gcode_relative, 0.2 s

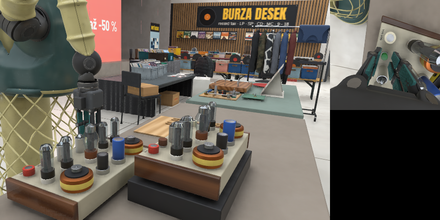R 498 -410 110, 0 0 -100, 98 -19 0, 29. Base. Camera 941 -1129 409, -25 94 -25, 96 27 4

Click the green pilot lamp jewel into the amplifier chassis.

G91 G1 X-0.1 Y-0.5 Z25.5 A0.0 B0.0 C0.0 S33.2
